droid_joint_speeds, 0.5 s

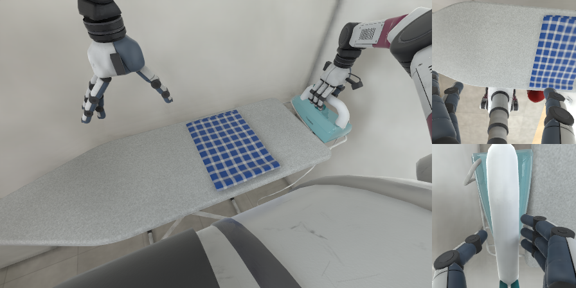R joints 102 50 26 36 -37 -68 -121, 540 -660 969, 0 0 -100, -3 100 0, 53, tips 0 -36 145, 23 35 147, 0 35 146, -23 35 146. L joints 120 8 66 80 123 78 -28, 528 -2 1153, 0 0 -100, 0 -100 0, 126, tips 0 76 145, 23 -99 132, 0 -74 147, -23 -99 132. Torso joints 292. Camera 115 -30 1433, 61 -26 -75, -38 -92 0

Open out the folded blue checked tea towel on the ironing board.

[0.20, 0.02, -0.07, 0.09, -0.06, -0.08, 0.04, 0.58, 0.000, 0.000, 0.000, 0.000, 0.000, 0.000, 0.000, 0.000, 0.000, 0.000, 0.000, 0.000, 0.00, 0.03, 0.01, 0.01, -0.02, 0.00, -0.08, 0.14, 0.000, -0.025, 0.001, 0.000, 0.000, 0.000, 0.000, 0.026, 0.000, 0.000, 0.000, 0.000, 0.000]
